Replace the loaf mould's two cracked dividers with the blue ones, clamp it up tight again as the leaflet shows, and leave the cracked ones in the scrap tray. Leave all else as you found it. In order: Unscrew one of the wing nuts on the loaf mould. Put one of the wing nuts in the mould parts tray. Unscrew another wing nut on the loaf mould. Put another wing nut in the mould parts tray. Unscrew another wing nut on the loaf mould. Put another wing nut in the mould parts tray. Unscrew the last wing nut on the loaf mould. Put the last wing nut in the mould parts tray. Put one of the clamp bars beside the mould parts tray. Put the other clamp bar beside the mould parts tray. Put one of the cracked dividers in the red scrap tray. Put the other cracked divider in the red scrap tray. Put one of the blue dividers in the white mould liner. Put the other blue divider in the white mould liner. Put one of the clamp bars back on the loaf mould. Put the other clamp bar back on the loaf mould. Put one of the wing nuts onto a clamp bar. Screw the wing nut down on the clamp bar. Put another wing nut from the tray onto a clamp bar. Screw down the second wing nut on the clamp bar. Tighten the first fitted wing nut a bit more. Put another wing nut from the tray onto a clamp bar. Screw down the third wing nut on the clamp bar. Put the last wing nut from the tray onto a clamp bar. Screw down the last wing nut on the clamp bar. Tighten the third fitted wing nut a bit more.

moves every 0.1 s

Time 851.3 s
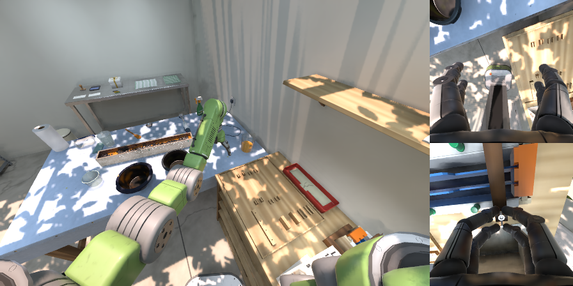C543 R663675234499600500531500405002t518490646i518509646m482510647r482489646e586617240 L496639380499600499600501505126t518574647i518426647m482426647r482574647e472602311

R499499499500523499500i500502501m500501501r500501501
R499499499501531500500i500501500r500501500
R499499499501539500500m500500499
R499499498500544500500t500501500m500499499
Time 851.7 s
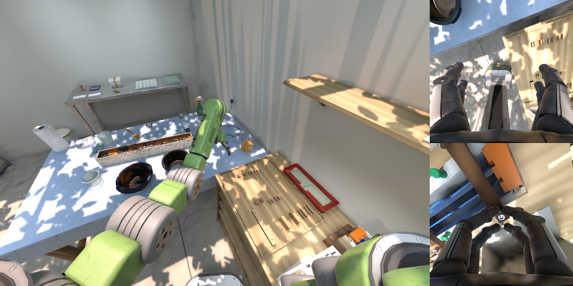C543 R663675234500600501483501401005t518489647i518510646m482511647r482490647e586619240 L496639380499600499600501505126t518574647i518426647m482426647r482574647e472602311

R499499498500546500500m500498499
R499499499500548500500m500498499
R499499499500548500500t500502499
R499499499500548500500t500503499
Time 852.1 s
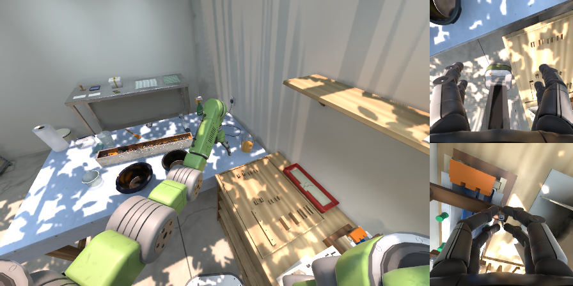C543 R663675233500600501424501435005t518489647i518510646m482511647r482490647e586622240 L496639380499600499600501505126t518574647i518426647m482426647r482574647e472602311

R499499498500548500500m500497499
R499499498500548500500t500503499
R499499499500548500500
R499499499500548500500t500503498
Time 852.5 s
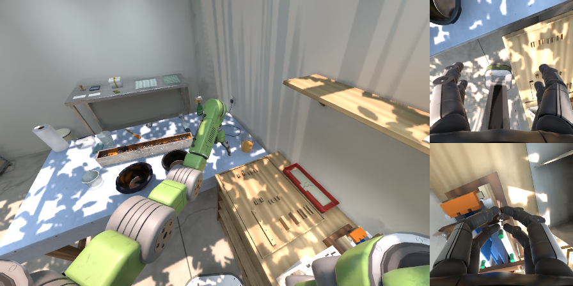C543 R664675233501600500400501498004t518489647i518510646m482510647r482490647e587624240 L496639380499600499600501505126t518574647i518426647m482426647r482574647e472602311

R498499499500548500500
R498499498500548500500
R499499499500548500500t500503499
R499499499500546500500m500498499
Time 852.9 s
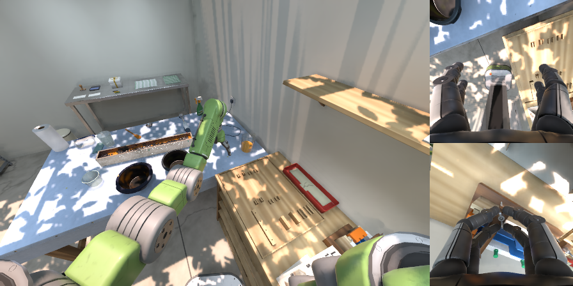C543 R663675233501600500422501563004t519490646i518510646m482510647r482490647e588627240 L496639380499600499600501505126t518574647i518426647m482426647r482574647e472602311

R499499499500540500500
R499499499500534500500
R499499499500527500500
R499499499500520500500
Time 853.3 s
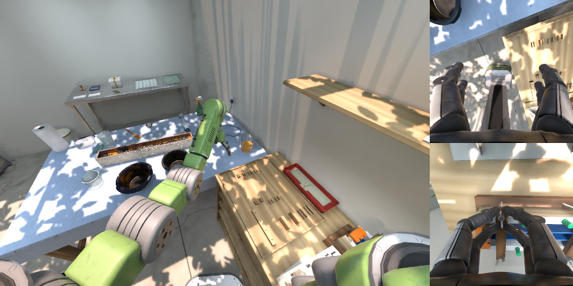C543 R663675233500600499458501591003t519491646i518510646m482510646r482490647e588629240 L496639380499600499600501505126t518574647i518426647m482426647r482574647e472602311

R499499499500511500500
hold
hold
Rt500499500i500503500m500501500r500497500
Rt500492500i500508500m500507500r500492500
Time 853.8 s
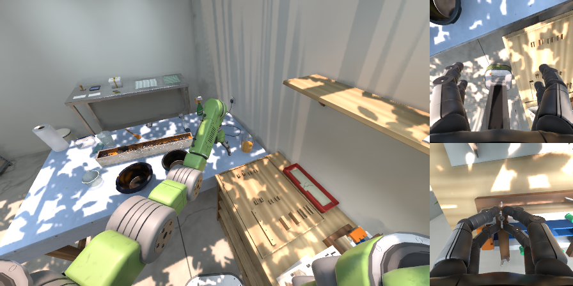C543 R663675233500600499464501593003t519491646i518510646m482510646r482490647e588629240 L496639380499600499600501505126t518574647i518426647m482426647r482574647e472602311

Rt500484500i500513500m500515500r500487500
Rt500485500i500512500m500514500r500488500
Rt500492500
Rm500504500
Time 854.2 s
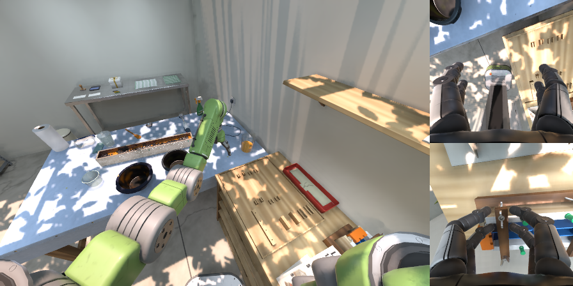C543 R663675233500600499464501593032t519475646i518523646m482524646r482477646e588629240 L496639380499600499600501505126t518574647i518426647m482426647r482574647e472602311

R499500499501498500500m500501500
R499500499501484500500
R499499499500467500500
R499499499500453500500
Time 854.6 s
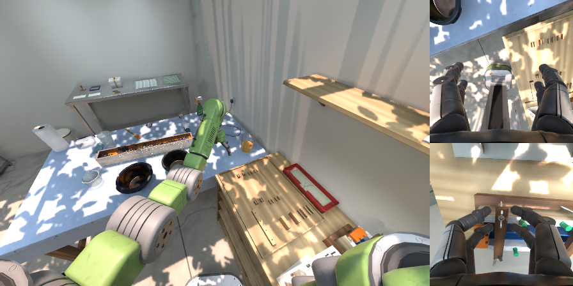C543 R663676233500600500443500582033t519475646i518524646m482525646r482476647e588628240 L496639380499600499600501505126t518574647i518426647m482426647r482574647e472602311

R498499499500446500500
R498499499500443500500
R499499499500443499500
R499499499500443500500
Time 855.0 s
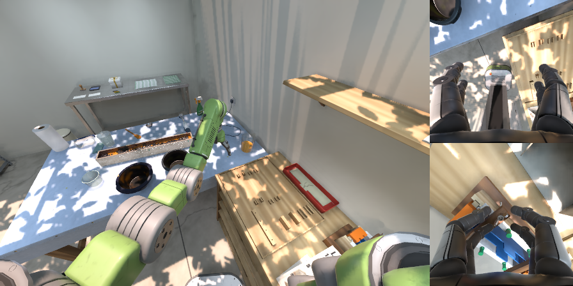C543 R663676233500600500401500517033t519475646i518524646m482525646r482476647e587626240 L496639380499600499600501505126t518574647i518426647m482426647r482574647e472602311

R499499498500443500500
R499499498500442500500e498489500
R499499499501442500500
R499499499501443500500
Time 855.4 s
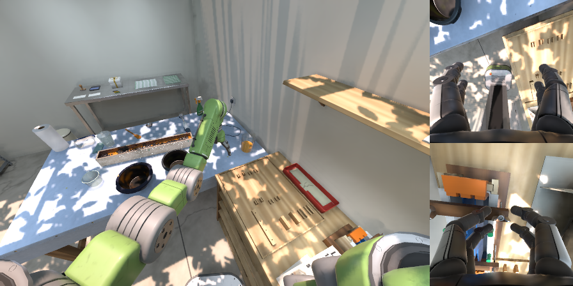C543 R663675233500600500422500438033t519475646i518524646m482525646r482476647e587621240 L496639380499600499600501505126t518574647i518426647m482426647r482574647e472602311

R498499499500443500500
R498499499500442499500
R499499499500443500500
R499499499500448500500
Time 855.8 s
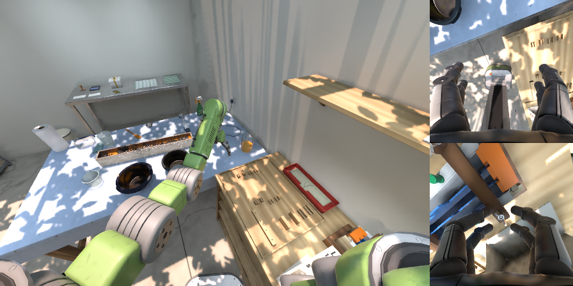C543 R663676234500600500483500402033t519475646i518524646m482525646r482476647e586619240 L496639380499600499600501505126t518574647i518426647m482426647r482574647e472602311

R500499499501454500500
R499499499501471500500
R499499498500489500500
hold
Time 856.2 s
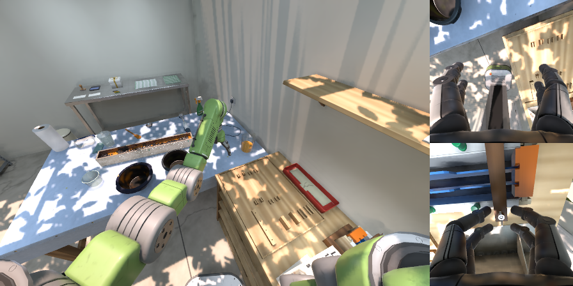C543 R663675233499600500536501407033t519475646i518524646m482525646r482476647e586617240 L496639380499600499600501505126t518574647i518426647m482426647r482574647e472602311

hold
Rt500502500i500498500m500498500r500502500
Rt500504500i500496500m500495500r500505500
Rt500504500
Rt500504500i500496500m500495500r500505500
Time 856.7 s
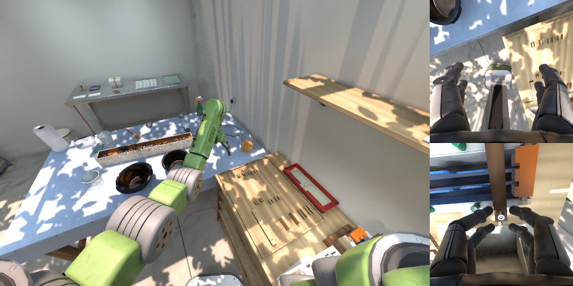C543 R663675233499600500536501407026t519479646i518521646m482521646r482480647e586617240 L496639380499600499600501505126t518574647i518426647m482426647r482574647e472602311

Rt500504500i500496500m500495500r500505500
Rt500504500i500496500m500495500r500505500
Rt500504500i500496500m500495500r500505500
Rt500504500i500496500m500495500r500505500
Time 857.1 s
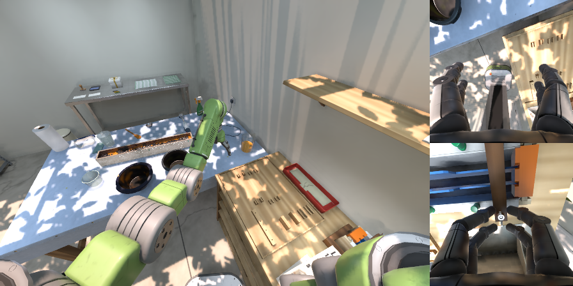C543 R663675233499600500536501407016t519484646i518516646m482515646r482485647e586617240 L496639380499600499600501505126t518574647i518426647m482426647r482574647e472602311

Rt500504500i500496500m500495500r500505500
Rt500504500i500496500m500495500r500504500
Rt500504500i500496500
Rt500501499i500498499m500498499r500503499
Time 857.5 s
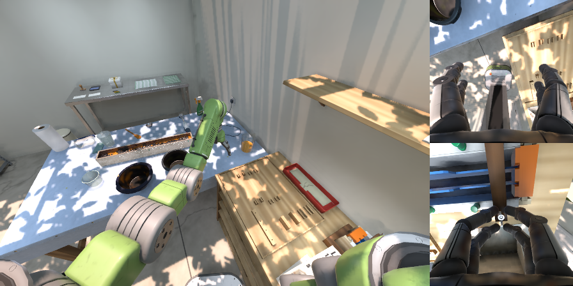C543 R663675233499600500536501407007t519489646i518512646m482510646r482490647e586617240 L496639380499600499600501505126t518574647i518426647m482426647r482574647e472602311

Rt500504498i500493497m500493497r500508497
Rt500499500i500501500m500500501r500501500
Rt500503500i500497500m500496499r500503499
Rt500506498i500493498m500491496r500507497
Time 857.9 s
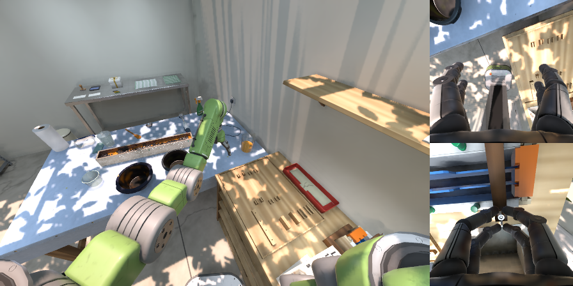C543 R663675233499600500536501407004t519490646i518509645m482509646r482493646e586617240 L496639380499600499600501505126t518574647i518426647m482426647r482574647e472602311

Rt500508497i500489496m500487494r500511495
R499499499500506500500
R499499499500513500500m500489495
R499499499500523499500i500493497
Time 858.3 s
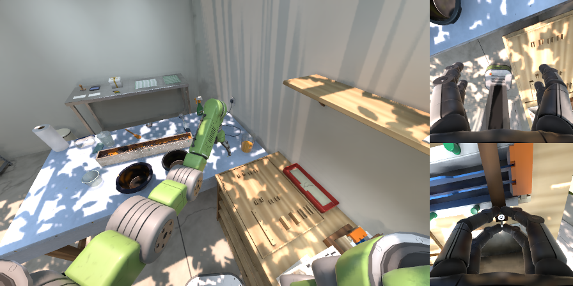C543 R663676233499600500524501403000t519491645i518506645m482508646r482494645e586617240 L496639380499600499600501505126t518574647i518426647m482426647r482574647e472602311

R499498499500532499500
R499498499500539500500
R500499499500543500500
R500499499500546500500
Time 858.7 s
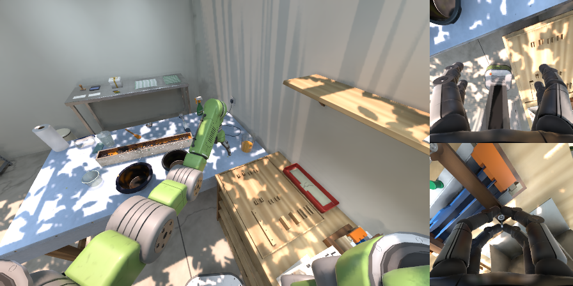C543 R663676233500600500467500406000t519491645i518506645m482508646r482494645e586620240 L496639380499600499600501505126t518574647i518426647m482426647r482574647e472602311

R499498498500548500500
R499499498500548500500
R499499498500548500500
R499499498500548500500
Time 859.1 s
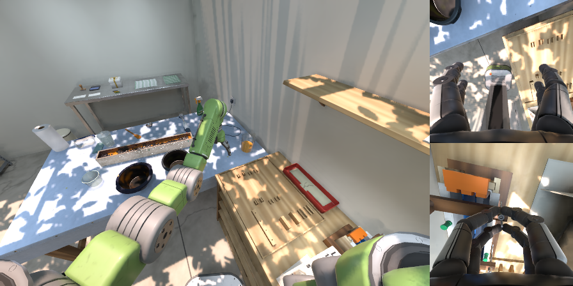C543 R663676233500600500414500448000t519491646i518506645m482508646r482494645e586622240 L496639380499600499600501505126t518574647i518426647m482426647r482574647e472602311

R499499498500549500500
R499498498500549500500
R499498498500548500500
R499499497500548500500
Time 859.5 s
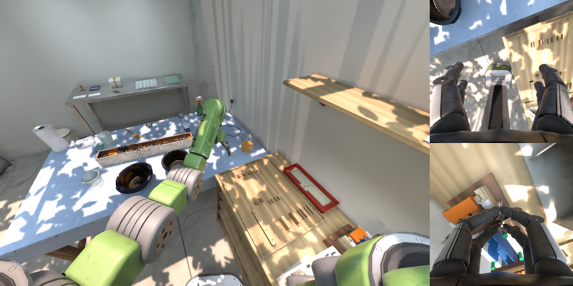C543 R663676233500600500401500516000t519491645i518506645m482508646r482494645e587625240 L496639380499600499600501505126t518574647i518426647m482426647r482574647e472602311

R498499497500548500500
R498498497500548500500
R498499498500546500500
R498499498500541500500
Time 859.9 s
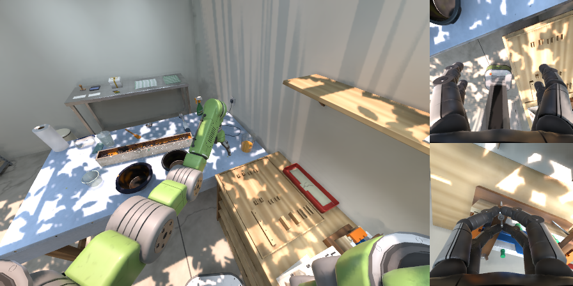C543 R663676233501600500433501574000t519491646i518506645m482508646r482494645e587628239 L496639380499600499600501505126t518574647i518426647m482426647r482574647e472602311

R498499498500535500500
R497499498500526500500
R497499498500520500500
R497499498500511500500
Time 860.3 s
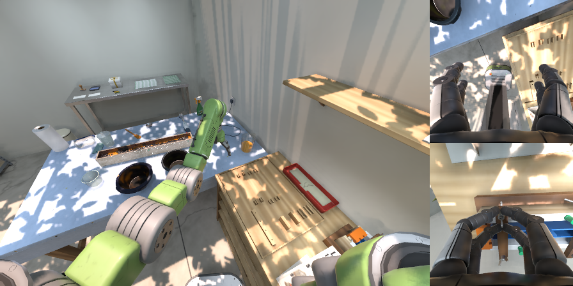C543 R663676233501600499463501593000t519491646i518506645m482508646r482494645e588629240 L496639380499600499600501505126t518574647i518426647m482426647r482574647e472602311

hold
hold
hold
R498499499500500500500 L498496497
hold
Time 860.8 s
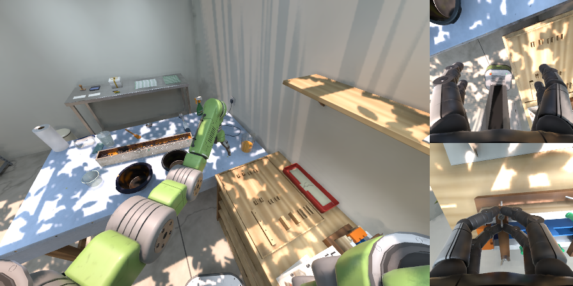C543 R663676233501600499464501593000t519491646i518506645m482508646r482494645e588629240 L496639380499600499600501505126t518574647i518426647m482426647r482574647e472602311

hold
L498499498
Rt500505498i500496498m500493498r500506498
Rt500501500i500499500m500498500r500501500
Rt500499500i500501500m500501500r500499500
Rt500498500i500501500m500501500r500499500
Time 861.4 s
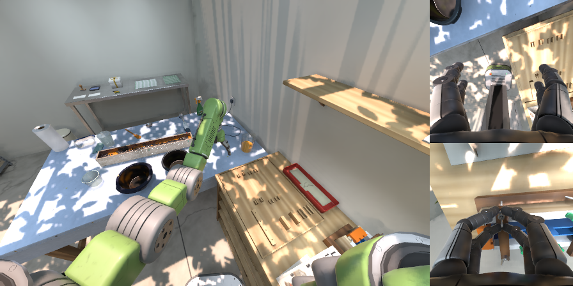C543 R663676233501600499464501593002t519490646i518507645m482509646r482493646e588629240 L496638380499600499600501505126t518574647i518426647m482426647r482574647e472601311

Rt500498499i500502499m500502499r500498499
Rt500498500i500503500m500502500r500498500
Rt500493500i500508501m500508500r500491500
Rt500488501i500514502m500514501r500485501
Ri500513502
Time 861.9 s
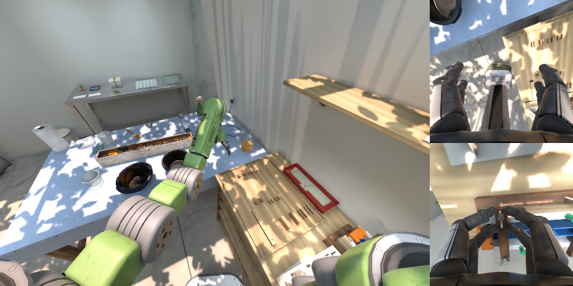C543 R663676233501600499464501593016t519482646i518514646m482516646r482485646e588629240 L496638380499600499600501505126t518574647i518426647m482426647r482574647e472601311

Ri500510501r500491501
hold
Rt500499500r500498500
R499497498500495500500
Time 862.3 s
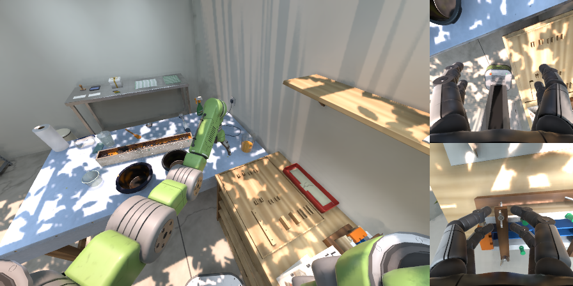C543 R663676233501600499464501593032t519476646i518524647m482524647r482476647e588629240 L496638380499600499600501505126t518574647i518426647m482426647r482574647e472601311

R499498498501479500500r500499500
R498499498501462500500
R498500499500450500500
R499499499500445500500
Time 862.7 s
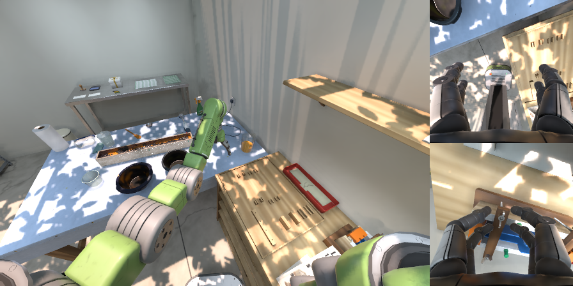C543 R663675233501600500425501567033t519476646i518524647m482524647r482476646e588628240 L496638380499600499600501505126t518574647i518426647m482426647r482574647e472601311

R499499499500443500500
R498500499500442500500
R499500500500442500500
R499499499500443500500
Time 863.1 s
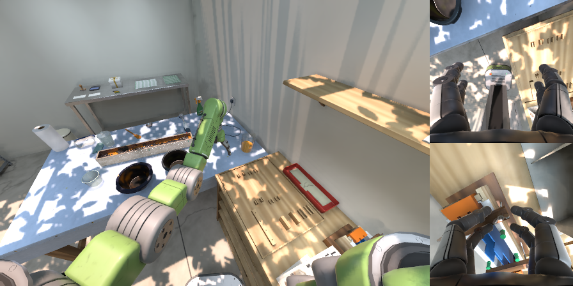C543 R663676233500600500401500489033t519476646i518524647m482524647r482476646e587625240 L496638380499600499600501505126t518574647i518426647m482426647r482574647e472601311

R499499499500443500500
R499499499500443499500
R499498499500442499500
R498499498500442500500
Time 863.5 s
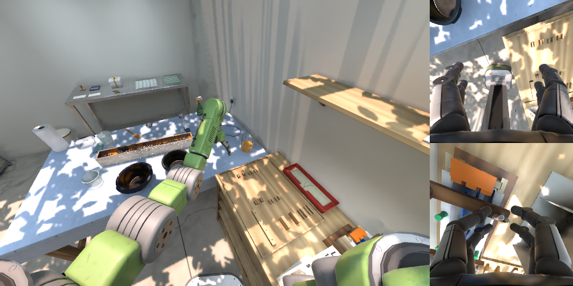C543 R663676234500600500441500419033t519476646i518524647m482524647r482476646e586622240 L496638380499600499600501505126t518574647i518426647m482426647r482574647e472601311

R499499498500442500500
R499499499501444500500
R499499499500449500500
R499499499500459500500
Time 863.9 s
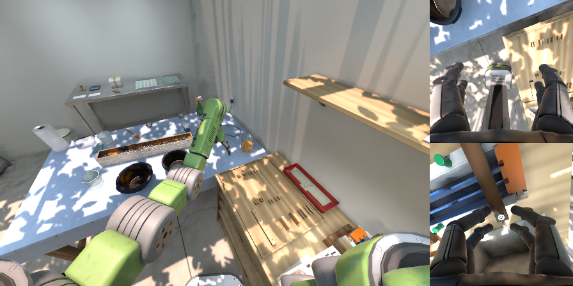C543 R663675233500600500516500401033t519476646i518524647m482524647r482476646e586619240 L496638380499600499600501505126t518574647i518426647m482426647r482574647e472601311

R499499499500477500500
hold
hold
Rt500501500i500499500m500498500r500501500
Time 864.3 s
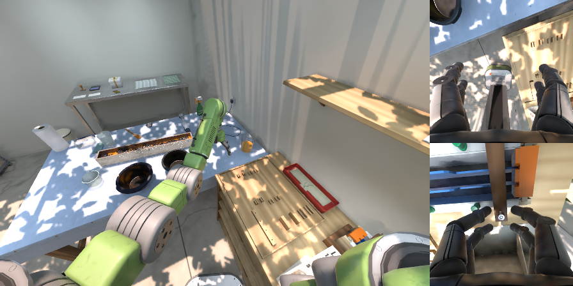C543 R663675233500600500536500407033t519476646i518524647m482524647r482476646e586618240 L496638380499600499600501505126t518574647i518426647m482426647r482574647e472601311

Rt500505500i500495500m500494500r500505500
hold
Rt500505500i500495500m500494500r500505500
Rt500505500i500495500m500494500r500505500
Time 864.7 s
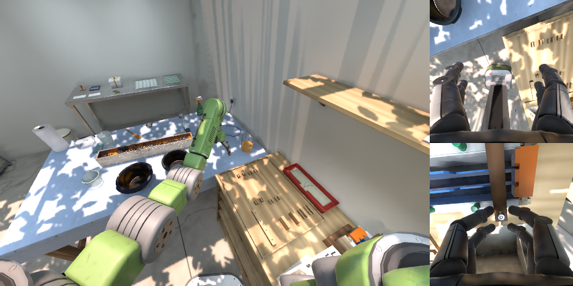C543 R663675233500600500536500407022t519481646i518519647m482518647r482481646e586618240 L496638380499600499600501505126t518574647i518426647m482426647r482574647e472601311

Rt500505500i500495500m500494500r500505500
Rt500505500i500495500m500494500r500505500
Rt500505500i500495500m500495500r500505500
Rt500505500i500495500r500505500
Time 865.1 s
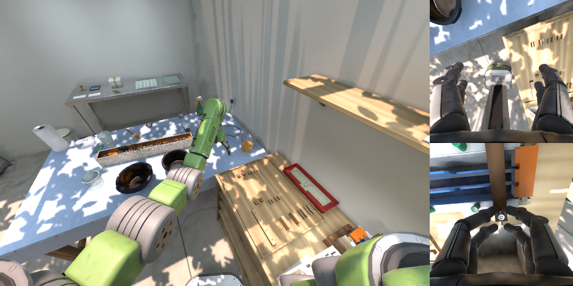C543 R663675233500600500536500407010t519488646i518514647m482512647r482486647e586618240 L496638380499600499600501505126t518574647i518426647m482426647r482574647e472601311

Rt500501500i500499500m500498499r500501500
Rt500504499i500494498m500493497r500506498
Rt500501500i500498500m500499500r500502500
Rt500503499i500495498m500495498r500505498
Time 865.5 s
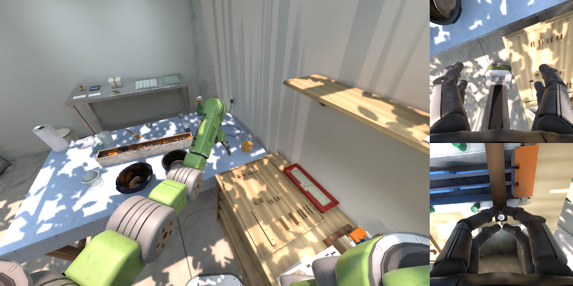C543 R663675233500600500536500407004t519490646i518510646m482509646r482490646e586618240 L496638380499600499600501505126t518574647i518426647m482426647r482574647e472601311

R499499499500505500500t500506498i500492497m500491496r500507497
R499499499500511500500t500507497i500490496m500488495r500509496
R499499499500521500500t500507497r500508497
R499499499500530500500
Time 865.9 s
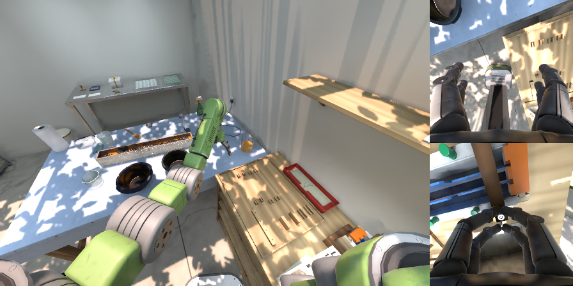C543 R663676233499600500515500401000t519491646i518506645m482507646r482493645e586618240 L496638380499600499600501505126t518574647i518426647m482426647r482574647e472601311

R499499499500538500500i500494497m500491496
R499499499500543500500t500505498i500495498m500492497r500506498
R499499499500546499500i500496498r500505498
R499499499500547499500t500504498m500493497r500504498
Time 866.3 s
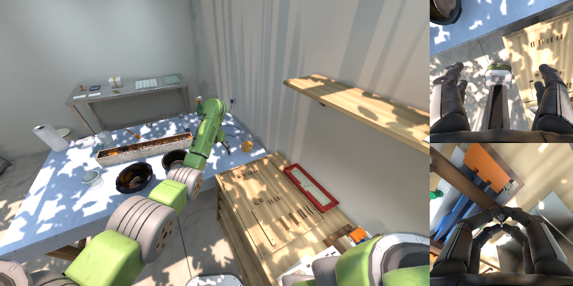C543 R663676233500600500454500411000t519491646i518507645m482507646r482493645e586621240 L496638380499600499600501505126t518574647i518426647m482426647r482574647e472601311

R499499499500548500500i500498499m500494498r500503499
R499499499500548500500t500503499m500495498r500502499
R499499499500548500500m500494498r500503499
R499499498500548500500t500505498i500496498m500493497r500505498
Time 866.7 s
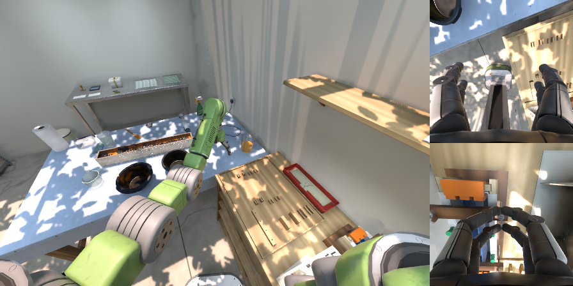C543 R663675233500600500408500461000t519491646i518507645m482508646r482492645e587624240 L496638380499600499600501505126t518574647i518426647m482426647r482574647e472601311

R499499498500548500500i500497499m500494497r500504498
R499499498500549500500t500504498i500498499m500495498r500503499
R499499498500548500500
R499499498500548500500i500497499
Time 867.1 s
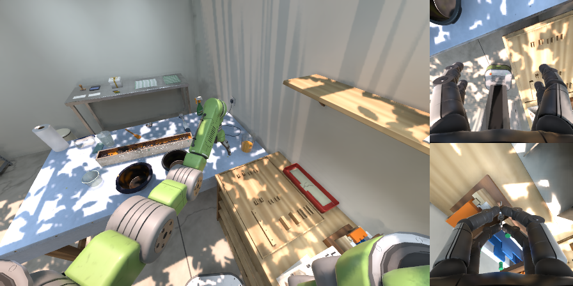C543 R663676233500600500404500529000t519491646i518507645m482508646r482492645e587626240 L496639380499600499600501505126t518574647i518426647m482426647r482574647e472601311

R499499498500548500500t500505498i500496499m500493497r500505498
R498499498500547500500
R498499498500542500500
R498499498500536500500t500504498m500494497
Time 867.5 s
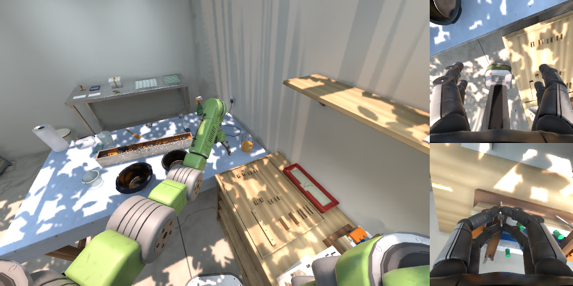C543 R663676233500600500441501580000t519491646i518507645m482508646r482492645e588629239 L496639380499600499600501505126t518574647i518426647m482426647r482574647e472601311

R498499498500528500500t500503499i500498499r500503499
R498499498500521500500m500495498
R498499498500513500500
Ri500498499r500502499
